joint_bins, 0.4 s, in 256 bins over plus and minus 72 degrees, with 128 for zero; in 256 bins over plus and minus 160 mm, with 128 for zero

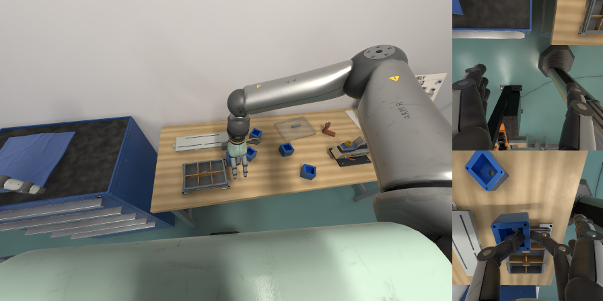R joints 98 19 -114 105 -68 2 -16, 471 -68 133, -1 0 -100, -99 -17 1, 3, tips 0 -12 143, 23 80 145, 0 8 146, -23 79 144. L joints 34 131 -19 133 -80 38 -153, 266 474 406, 0 0 -100, 0 -100 0, 126, tips 0 76 145, 23 -74 147, 0 -74 147, -23 -74 147. Torso joints 864. Base. Camera 125 -2 719, 56 -4 -83, -7 -100 0

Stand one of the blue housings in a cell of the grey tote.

128 128 128 128 128 128 128 0 128 128 128 128 128 128 128 128 128 128 128 128 128 128 128 128 128 128 129 255 128 128 128 128 128 128 128 128 128 128 128 128 128 131 189 122
